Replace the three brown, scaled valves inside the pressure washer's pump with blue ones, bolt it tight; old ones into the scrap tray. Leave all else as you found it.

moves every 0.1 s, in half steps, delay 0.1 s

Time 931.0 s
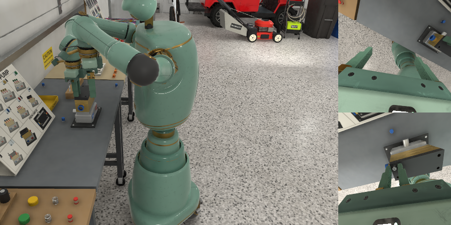C530 R405645534500600500512500599017e397581606 L434617489500600501470499595110e486577440

R500498502500604500500e496518499
R502498500500604500500
R502500500500602500500
R502500500500584500500
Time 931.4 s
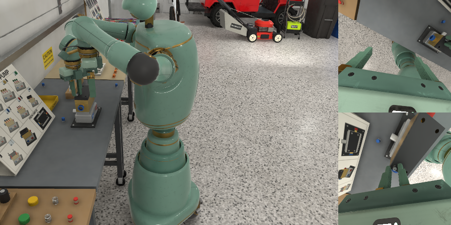C530 R405645535500600500580500561017e396584607 L434617489500600501470499595110e486576440

R500498500500562500500
R500498500500534500500
R502500500500512500500
R502500500
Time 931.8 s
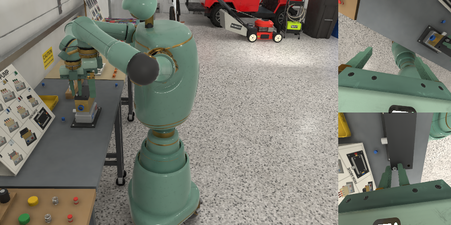C530 R405645534500600500599500517017e396586607 L434617489500600501470499595110e486576440

hold
R500498502500498500490
hold
R500500502
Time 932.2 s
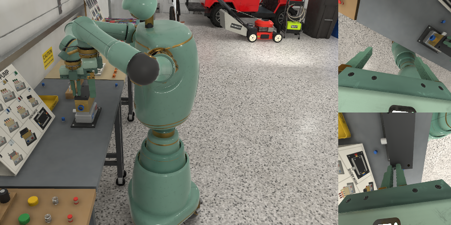C530 R405645534500600500599500516009e396586606 L434617489500600501470499595110e486576440

hold
R500500502500498500497
R500500502500480500505
R500500502500458500500
R500500502500430500500
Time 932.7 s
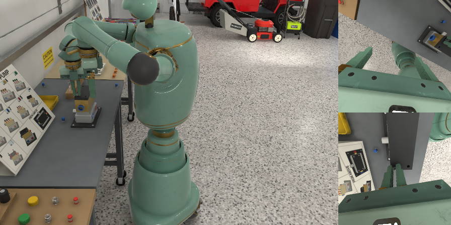C530 R405645534500600500596500527009e396586607 L434617489500600501470499595110e486576440

R500500502500406502500
R500500502500396502500
R502500502500396500500
R500500502500396500500
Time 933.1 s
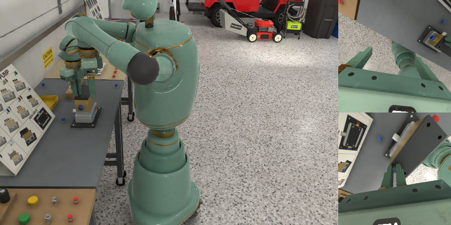C530 R405645535500600500556500583009e396583607 L434617488500600501470499595110e486576440

R500500502500396502500
R500500502500396502500
R500500502500394500500
R500500502500394500500
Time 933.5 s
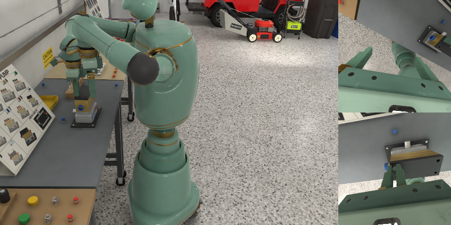C530 R405645535499600500480500598009e397580606 L434617489500600501470499595110e486576440

R500500502500396500500
R500500502500396500500
R500500502500394500500
R500500500500394500500
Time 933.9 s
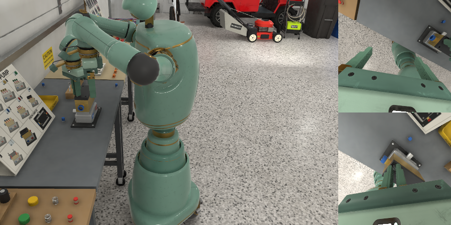C530 R405645535500600499415500553009e398578606 L434617488500600501470499595110e486576440

R500500500500396500500
R500500500498396500500
R500500500498396500500
R500500502500394500500
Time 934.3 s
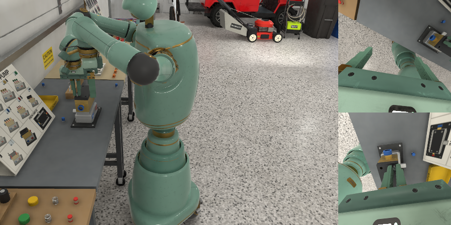C530 R405645535500600499403500476009e399577606 L434617489500600501470499595110e486576440

R502500502500396500500
R500500500500416500500
R500500500500438500500
R500500500500466500500
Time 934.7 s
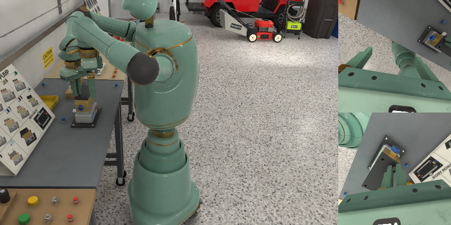C530 R405645535501600499441500420009e399575606 L434617489500600501470499595110e486576440

hold
R500500500500498500500
hold
hold
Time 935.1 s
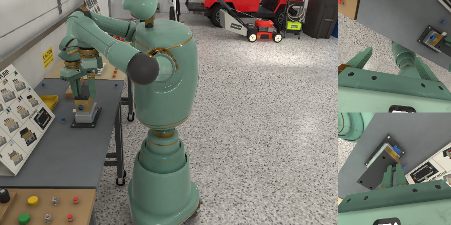C530 R405645535501600499449500414009e399575605 L434617489500600501470499595110e486576440

hold
R502498500
hold
R500496502
R500496502
R500496502
R500496500
hold
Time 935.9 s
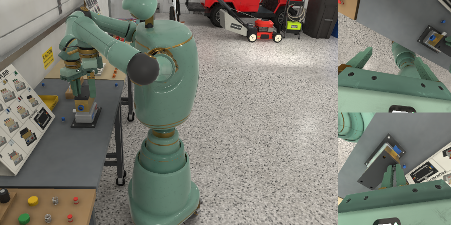C530 R405645535501600499449500414009e399575606 L434617489500600501470499595110e486576440

R502498500
hold
hold
R502494502500500500490
R502488502
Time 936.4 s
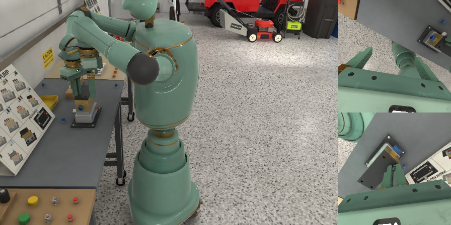C530 R405644535501600499449500414009e399575605 L434617489500600501470499595110e486576440

R500480502
R500474502
R500468500
R500462500
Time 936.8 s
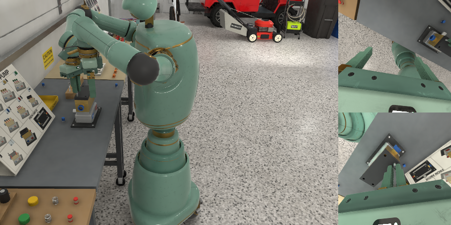C530 R405641535501600499449500414009e400573606 L434617489500600501470499595110e486576440

R500456502
R500454502
R502454502
R502456500
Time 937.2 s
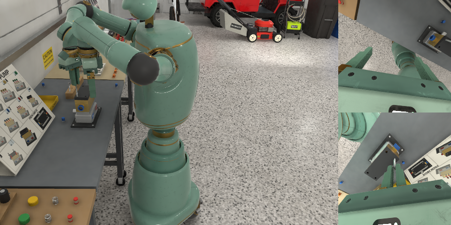C530 R405632535501600499449500414009e402568607 L434617489500600501470499595110e486576440

R502460500
R500468500
R498482509500504500500
R492494520500508500500
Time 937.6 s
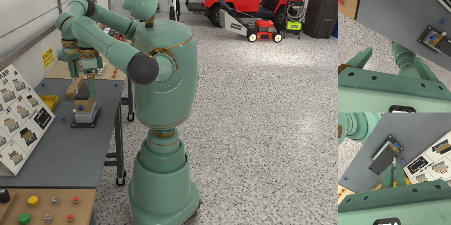C530 R405623535501600499449500414009e404563607 L434617489500600501470499595110e486576440

R485500537500514500500
R479500553500518500500
R477498561500520500500
R475498564500522500500
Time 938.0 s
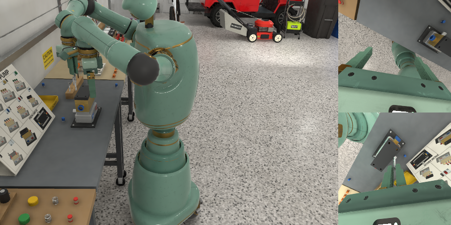C530 R402623542501600499441500419009e402563615 L434617489500600501470499595110e486576440

R475500562502524500500
R475502562502524500500
R475500562500522500500
R475500564500522500500
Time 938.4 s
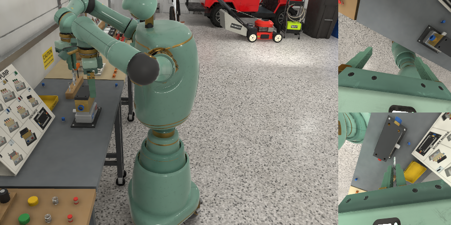C530 R396623556501600499427500431009e401563629 L434617489500600501470499595110e486576440

R477500563502524500500
R477500563502524500500
R477502563502522502500
R475506564500520502500
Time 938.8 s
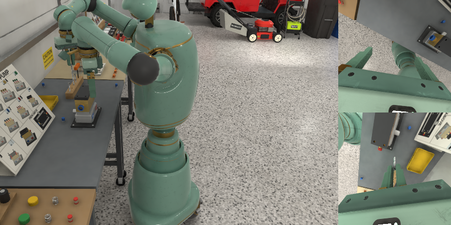C530 R391623570501600498416500445009e401563642 L434617489500600501470499595110e486576440

R477514561500520500500
R477518559502520500500
R477518559502520500500
R477518559500520500500
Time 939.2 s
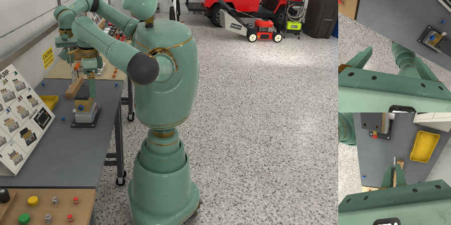C530 R385626584500600499409500459009e403566654 L434617489500600501470499595110e486576440

R477518559500520500500
R477518561500520500500
R477518559500520500500
R477518559502520500500
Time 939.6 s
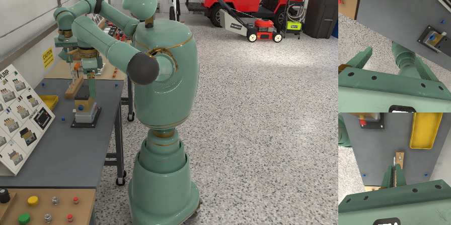C530 R380630597500600498404500473009e406570665 L434617489500600501470499595110e486576440

R477516559502520500500
R476518557500518502500
R483530542500516502500
R491544526500512500500
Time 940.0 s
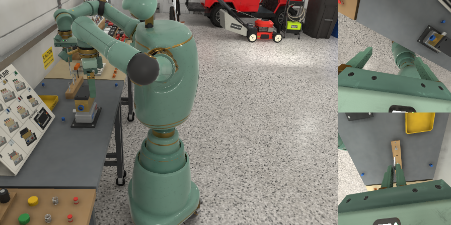C530 R375634610500600498401500488009e409574674 L434617489500600501470499595110e486576440

R496554511500508500500
R500556502500506500500
R502544498500504500500
R502528498500504502500
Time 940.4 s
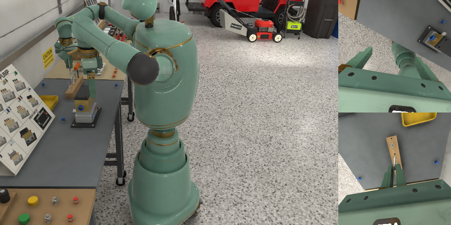C530 R373646613500600499400500495009e409580676 L434617489500600501470499595110e486576440

R502518500
R502514500500500500500
R500512500
R498508500
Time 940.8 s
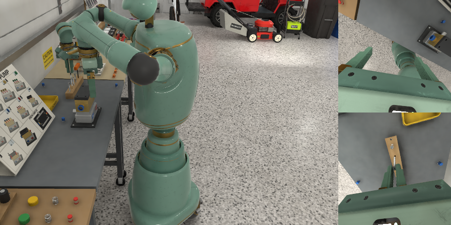C530 R373651613500600499400500497009e408582676 L434617489500600501470499595110e486576440

R500506500
R500504500
hold
hold
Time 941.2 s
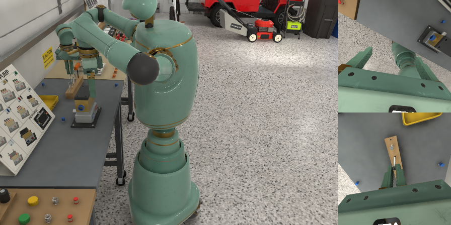C530 R373652613500600499400500497009e407583675 L434617489500600501470499595110e486576440

hold
R502502500
R500504500
R500504500
hold
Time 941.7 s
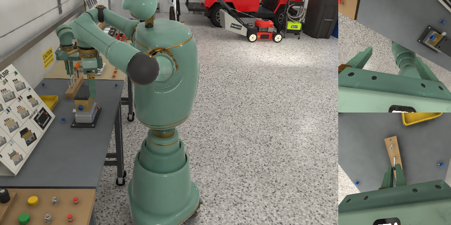C530 R373653613500600499400500497009e407584675 L434617489500600501470499595110e486576440

R502500500
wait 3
R500500500
R500502500
hold
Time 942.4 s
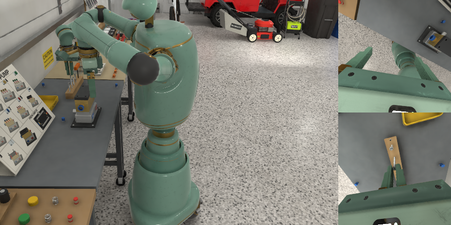C530 R373654613500600499400500497009e407584675 L434617489500600501470499595110e486576440

R500502502
hold
R502502500
R502502500
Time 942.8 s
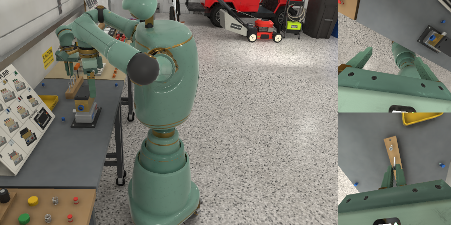C530 R373654613500600499400500497009e407584675 L434617489500600501470499595110e486576440

R500502500
R500506502
R502510500
R502510500
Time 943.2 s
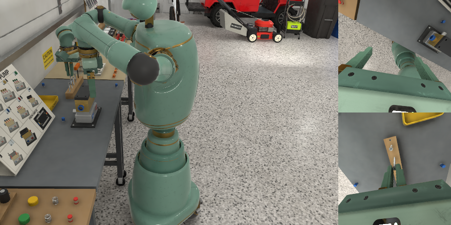C530 R373655613500600499400500497009e407585675 L434617489500600501470499595110e486576440

R500510500
R500510500
R500510500
R500510502
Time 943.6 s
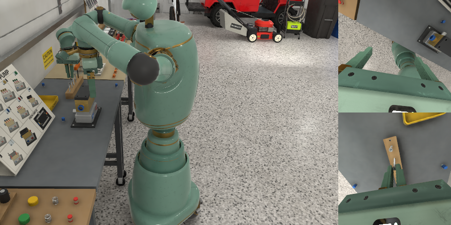C530 R373658613500600499400500497009e406586675 L434617489500600501470499595110e486576440

R500510502
R500510500
R500510500
R500510500
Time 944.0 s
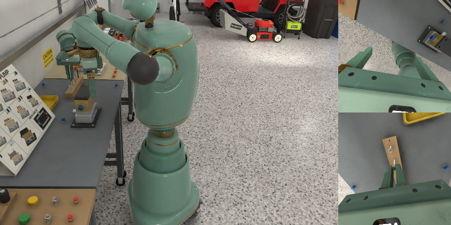C530 R373660613500600499400500497009e406587675 L434617489500600501470499595110e486576440

R500510500
R502508500
R502504500
R500500500
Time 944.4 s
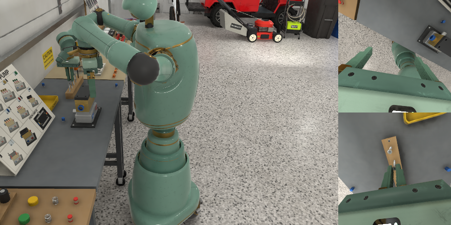C530 R373662613500600499400500497009e406588675 L434617489500600501470499595110e486576440

hold
hold
hold
hold
hold
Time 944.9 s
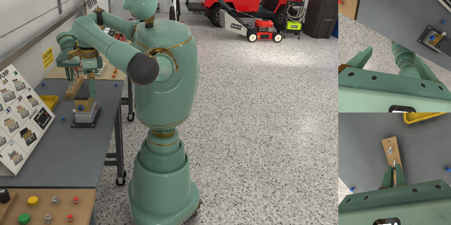C530 R373662613500600499400500497009e406588674 L434617489500600501470499595110e486576440

R502500502500500500514 L497500507500496500469
R502498502500500500513 L495504515500490500500
R500494502 L489508529500480500500
R500488500 L485512539500472500500
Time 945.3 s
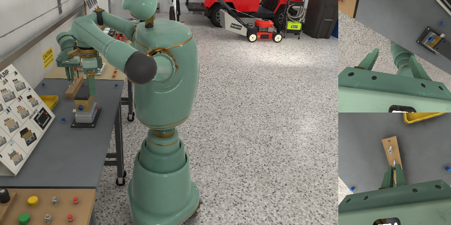C530 R373662613500600499400500497009e406588675 L433618491500600501464499593079e484576440

R500478500 L482514544500470500500
R502470500 L480514545500468500500
R502466500 L480514545502466500500
R502464498 L480512546502466502500
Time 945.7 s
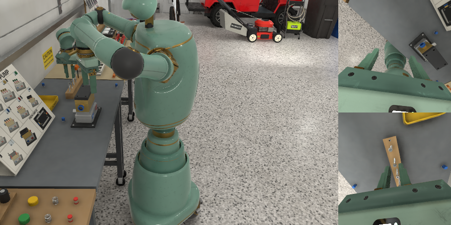C530 R373657613500600499400500497022e406586675 L429621501500600500443500582079e474574444

R502464498 L481512548500468502500
R502464500 L482512546500468500500
R502464502 L480514545502466500500
R500466500 L480514545502466502500
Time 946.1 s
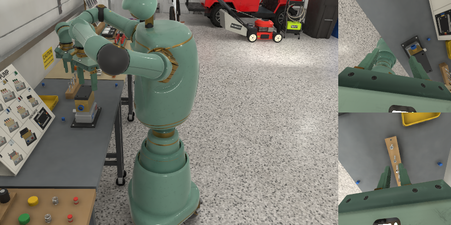C530 R373649613500600499400500497022e408583675 L425624511500600500424500565079e463573449

R500476500 L480512545500468502500
R502486500 L478510547500468500500
R502492502 L479512549500468500500
L480514546500466502500
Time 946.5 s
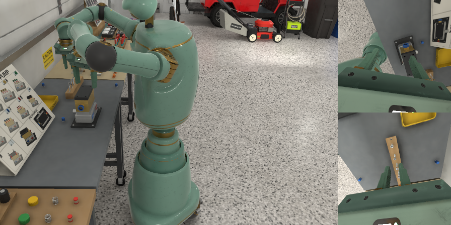C530 R373645613500600499400500497022e408580675 L420627521500600500410500544079e453573456

L482514546500466502500
L482514546502468500500
L480512545502468500500
L480514545500468502500
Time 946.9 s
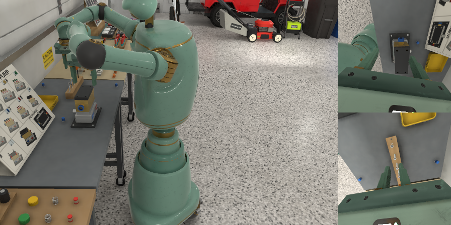C530 R373644613500600499400500497022e408580675 L416630532500600500402500520079e444575464

L480518545500468502500
L482524546500470502500
L484538544500482500500
L487548541
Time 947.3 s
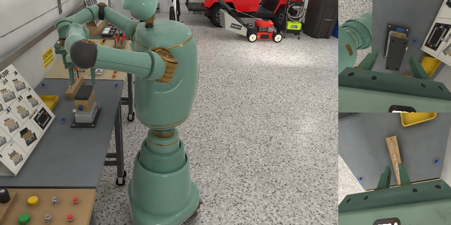C530 R373644613500600499400500497022e408580675 L411635542499600500400499497079e436578473

L490542532
L496528521
L500512510
hold
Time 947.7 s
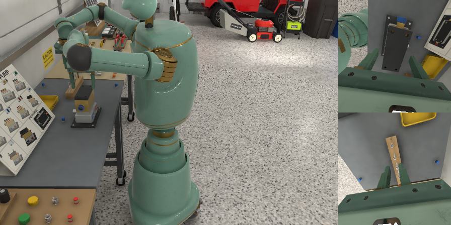C530 R373645613500600499400500497022e408580675 L409643548500600500400500496079e431583479

hold
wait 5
L502500500
L500506502
L500510502500498502500
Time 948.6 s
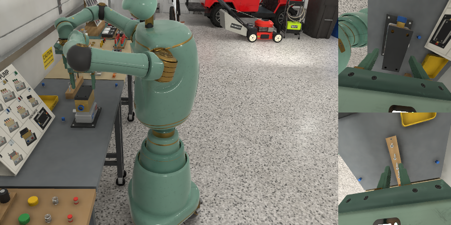C530 R373645613500600499400500497022e408580676 L410643548500600500400500496079e431583479

L500510502
L500510502
L498510502
L498510502
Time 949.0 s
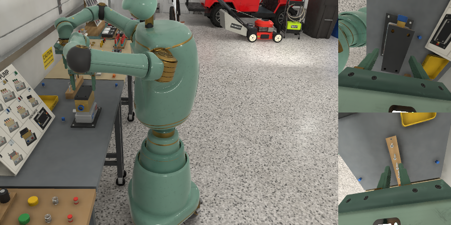C530 R373644613500600499400500497022e408580676 L409645548499600500400499495079e430584479

L500510500
L502508500
L502506502
L502504502
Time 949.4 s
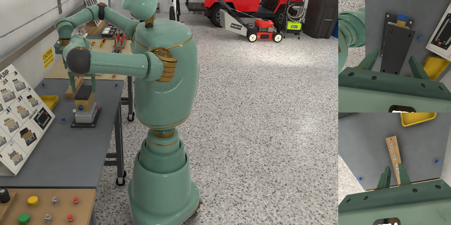C530 R373645613500600499400500497022e408580676 L409648549499600500400499495079e430586480

hold
hold
L502500500
hold
L500502500
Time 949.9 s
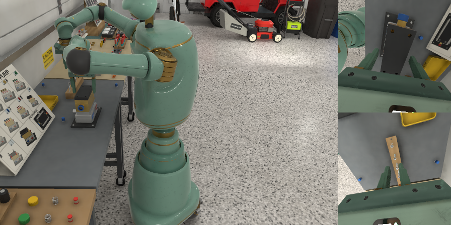C530 R373644613500600499400500497022e408580676 L409648549499600500400499495079e430586480

L500502498
hold
hold
L502498500500500500460
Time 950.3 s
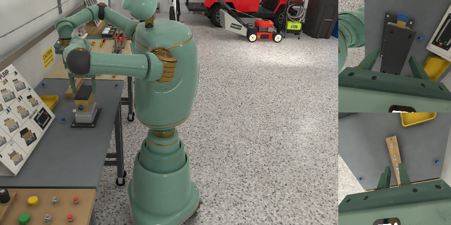C530 R373645613500600499400500497022e408580676 L409649548499600500400499495079e430587479

L502498500500500500460
L500500500500500500465
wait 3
L500498500
L500496502
L500494502
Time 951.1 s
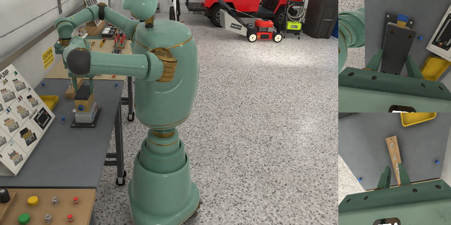C530 R373645613500600499400500497022e408580676 L409649548499600500400499495058e430586479

L502490500
L502486500
L502486500
L502486500
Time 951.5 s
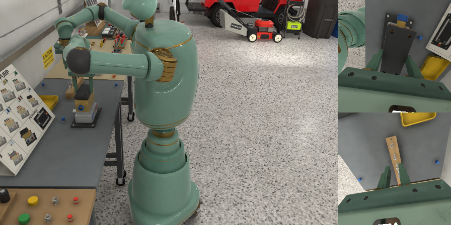C530 R373644613500600499400500497022e408580676 L409647548499600500400499495058e430586479

L502484500
L502486500
L500488500
L500486500
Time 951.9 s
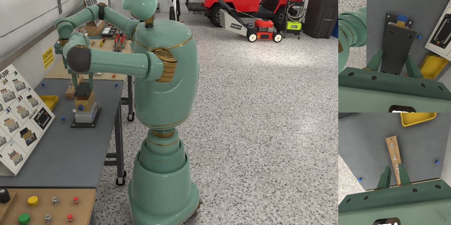C530 R373644613500600499400500497022e408580676 L409645548499600500400499495058e430584479

L502486502
L502486502
L502486500
L500486500
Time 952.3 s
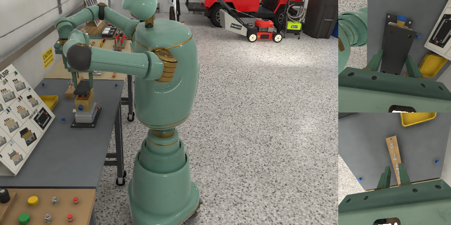C530 R373645613500600499400500497022e408580676 L409642549499600500400499495058e430582480

L500486500
L502488500
L502488500
hold
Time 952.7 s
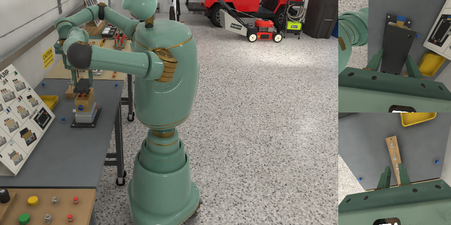C530 R373645613500600499400500497022e408580676 L409640548499600500400499495058e431581480

hold
hold
R503498495500504500500 L502494491
R506498491500510500500 L506490477
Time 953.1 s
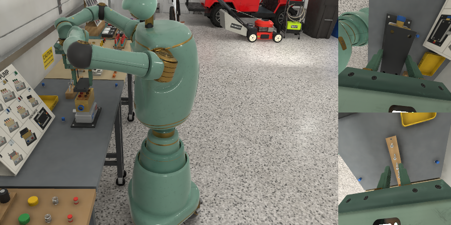C530 R373645613500600499400500497022e408580676 L409639548499600500400499495058e431580480

R513494481500518500500 L508484458
R516492477500526500500 L510482443
R518490474500530500500 L512482435
R517490472500532500500 L514486432
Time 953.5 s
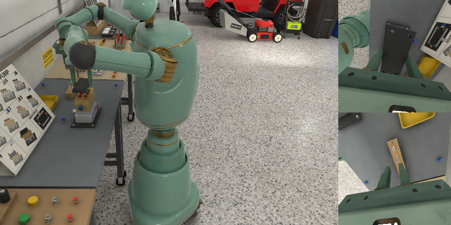C530 R375644609500600499401500510022e407580674 L410636540499600500400499495058e436579472

R517490470500532500500 L517490430
R519490470500530500500 L521494429
R521490472500530500500 L521496429
R521492474498532500500 L519496429
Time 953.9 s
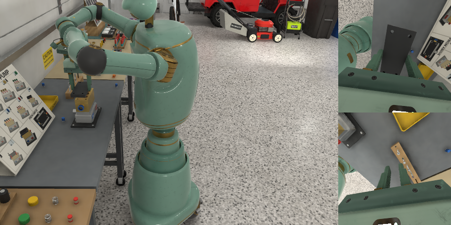C530 R379642603500600499406500534022e405579670 L414634525499600500400499495058e446579460

R519492472498532500500 L518496432
R519492470500532500500 L518496434
R519492470500532500500 L520498431
R519492472500530500500e492490477 L517498430
